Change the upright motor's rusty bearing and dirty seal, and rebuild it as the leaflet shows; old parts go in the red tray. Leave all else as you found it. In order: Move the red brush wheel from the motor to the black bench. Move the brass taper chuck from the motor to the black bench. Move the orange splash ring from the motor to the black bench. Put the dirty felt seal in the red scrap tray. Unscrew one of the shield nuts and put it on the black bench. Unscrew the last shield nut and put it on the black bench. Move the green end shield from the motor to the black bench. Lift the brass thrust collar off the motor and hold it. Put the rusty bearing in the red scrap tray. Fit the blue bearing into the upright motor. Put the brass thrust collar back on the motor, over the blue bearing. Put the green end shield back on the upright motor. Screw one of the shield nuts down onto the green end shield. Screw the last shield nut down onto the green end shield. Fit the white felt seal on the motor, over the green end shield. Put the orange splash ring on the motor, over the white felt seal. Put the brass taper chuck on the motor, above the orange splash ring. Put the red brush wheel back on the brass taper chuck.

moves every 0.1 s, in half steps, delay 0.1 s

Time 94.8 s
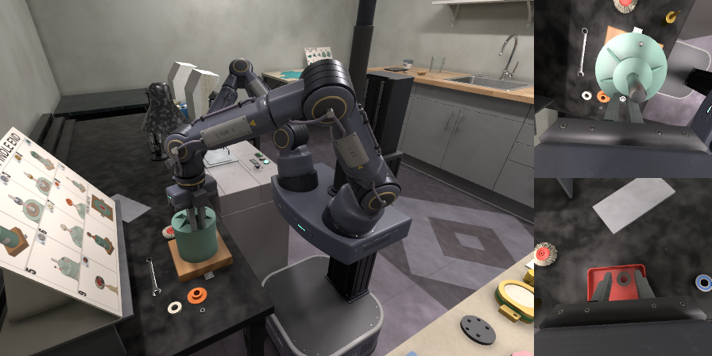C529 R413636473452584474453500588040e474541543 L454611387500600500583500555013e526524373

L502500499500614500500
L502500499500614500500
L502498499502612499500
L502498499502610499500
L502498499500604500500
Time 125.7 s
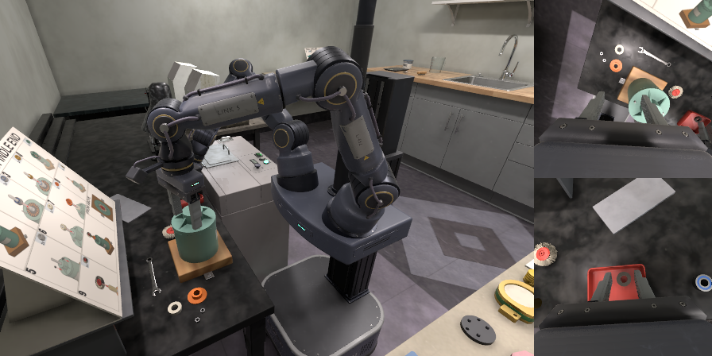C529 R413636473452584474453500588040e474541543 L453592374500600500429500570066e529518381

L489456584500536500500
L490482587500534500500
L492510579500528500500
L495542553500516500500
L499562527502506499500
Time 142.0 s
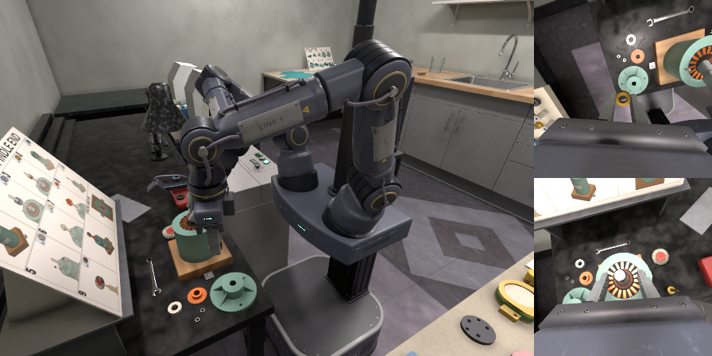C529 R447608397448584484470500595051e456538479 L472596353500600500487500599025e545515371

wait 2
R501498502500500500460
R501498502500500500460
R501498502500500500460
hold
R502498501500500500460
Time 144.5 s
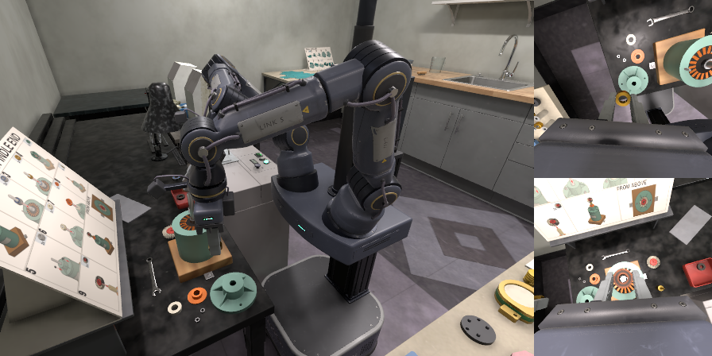C529 R447586397448584484470500595033e462531483 L472596353500600500487500599025e545515371

hold
R501498504
R498492517
R493490537
R491496567
R489510585499502498500e513486583
R488528596499504498500e516490587
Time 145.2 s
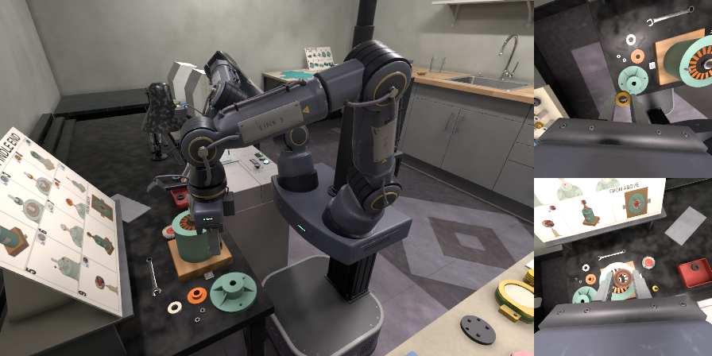C529 R445585407448584483470500595033e464528496 L472596353500600500487500599025e545515371

R487544594501506498500e521492581
R486552590501506498500e523494573
R485560587501504498500
R481564586501504498500
R479564580
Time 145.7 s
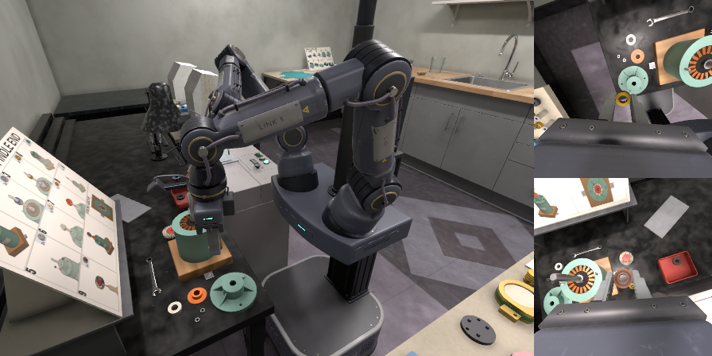C529 R441597428449585486474500596033e469526512 L472596353500600500487500599025e545515371

R476564581500504500500e519506551
R474564581e517510547
R471562580501502502500e515510543
R469560580e513512542
R467558579499500502500e509516541
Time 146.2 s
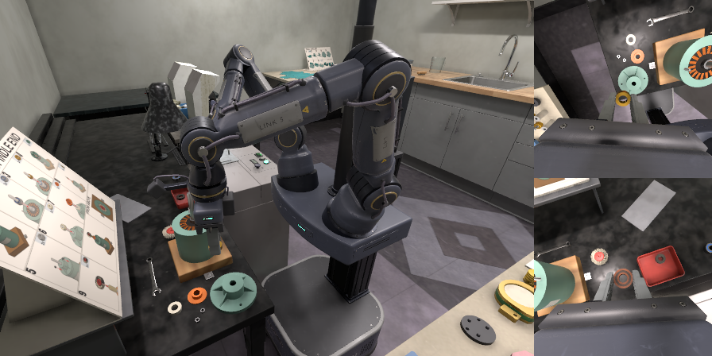C529 R434614450448585487476500597033e474527525 L472596353500600500487500599025e545515371

R464558578499500502500e507520542
R469552570e501524537
R474544560501502502500
R482530540
R490522523
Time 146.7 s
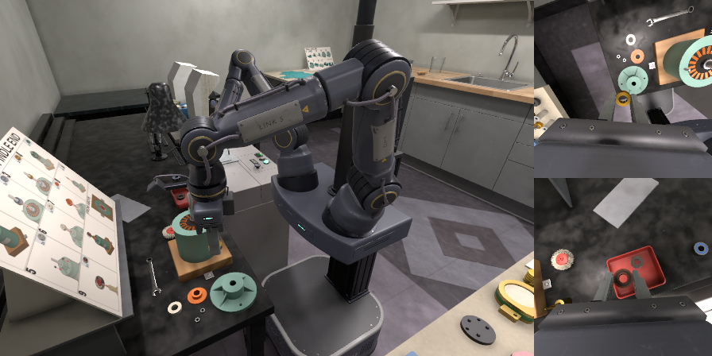C529 R425629469447584487476500597033e476533536 L472596353500600500487500599025e545515371

R497512511
hold
hold
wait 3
R501496498
hold
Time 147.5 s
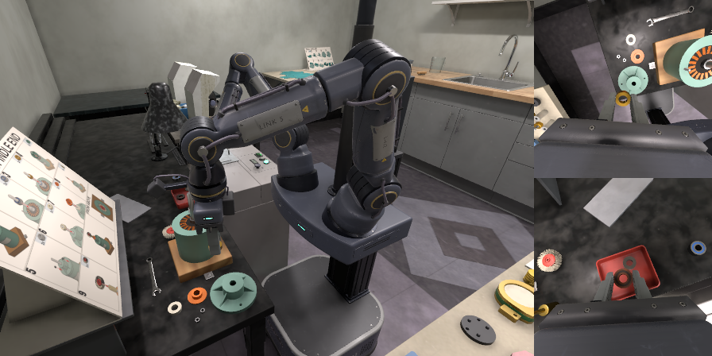C529 R423633472447584487477500597033e475535537 L472596353500600500487500599025e545515371

hold
hold
R501516498
R499534498
R499544498
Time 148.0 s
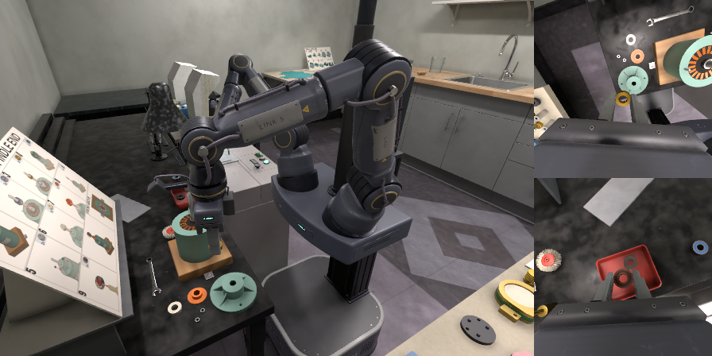C529 R423635471447584487477500597033e473536537 L472596353500600500487500599025e545515371

R502540499
R504532499
R502522499
R502510499
R502502501
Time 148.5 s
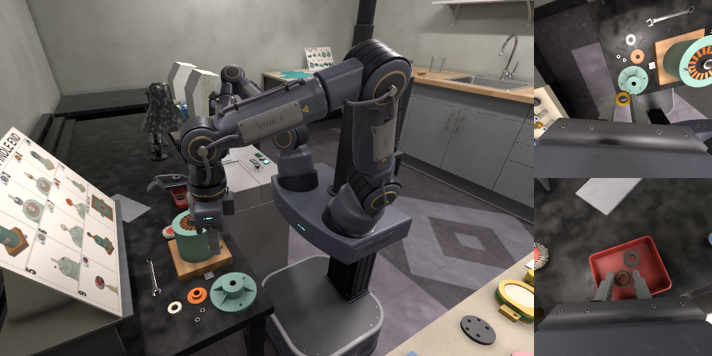C529 R423644471447584487477500597033e466546539 L472596353500600500487500599025e545515371

hold
hold
R502500499500500500514
R502500499500500500510
hold
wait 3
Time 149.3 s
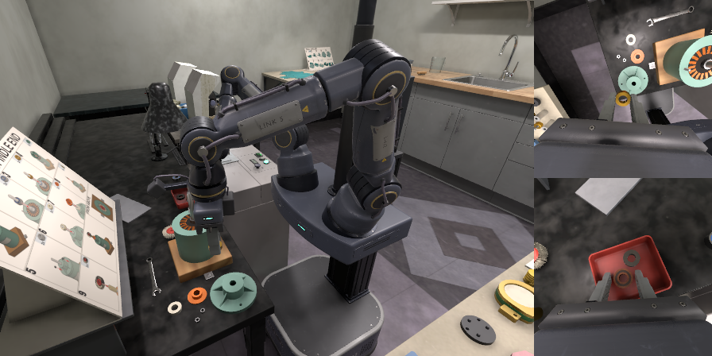C529 R423644471447584487477500597047e465547539 L472596353500600500487500599025e545515371

hold
hold
R502476501
R501456502
R499454504
R495464512500500500508
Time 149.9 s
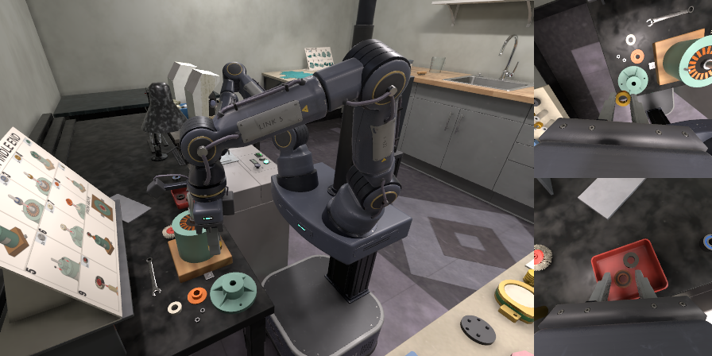C529 R423640471447584487477500597043e469542539 L472596353500600500487500599025e545515371

R480474536500508500500
R465484563500516500500
R452492585500524500500e529492515
R446496595500528500500e523498517
R444496601500532500500e514502515
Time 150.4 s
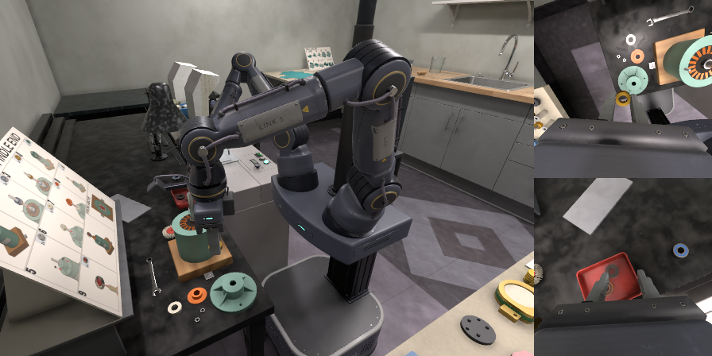C529 R416634483446584493487500599051e478535540 L472596353500600500487500599025e545515371

R443498600500530500500e508506514
R448502594500528500500e502512514
R458504577500522500500e497516511
R471506555502514501500
R482510536502508501500
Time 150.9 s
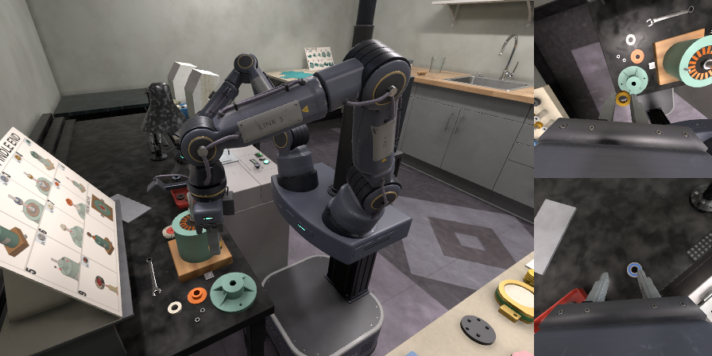C529 R401634508446584506512501599051e480536544 L472596353500600500487500599025e545515371

R493506514
R499500504
hold
hold
R502498499
hold
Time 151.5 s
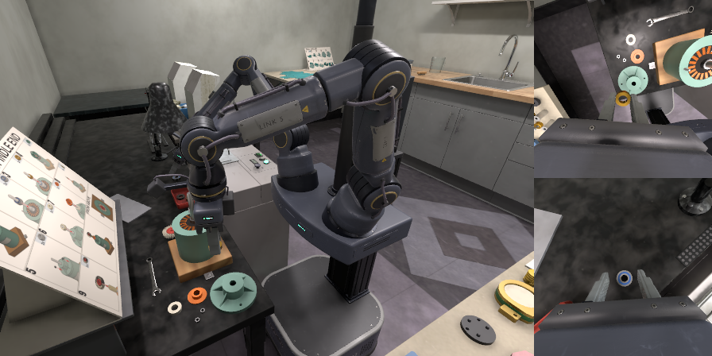C529 R398636512446584509516500599051e479538545 L472596353500600500487500599025e545515371

R502500499
R502512501
R502526501
R501530502
R500526500
R502522499
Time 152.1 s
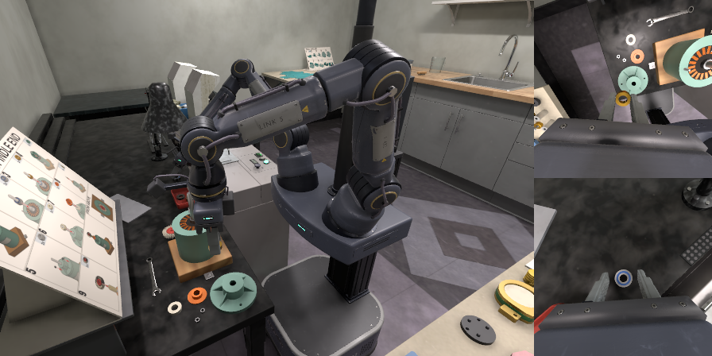C529 R398641513446584509516500599051e477541546 L472596353500600500487500599025e545515371

R504518499
R502508499
hold
hold
R502498499498500501460
R502498499498500501460
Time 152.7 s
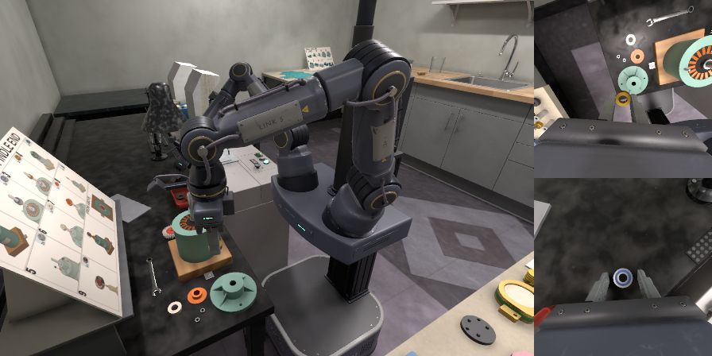C529 R398645513446584509516500599051e475544547 L472596353500600500487500599025e545515371

R502498499500500500460
hold
R502498499500500500460
R502498499500500500466
hold
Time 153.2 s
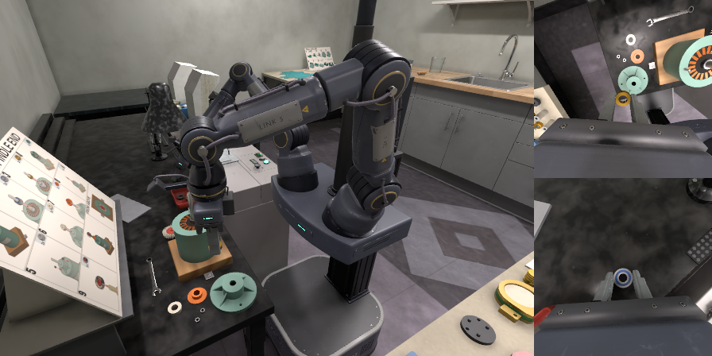C529 R398645513446584508516500599034e475544547 L472596353500600500487500599025e545515371

hold
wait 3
R504482499
R507468494
R516462475
R529464453500498500500e511474485
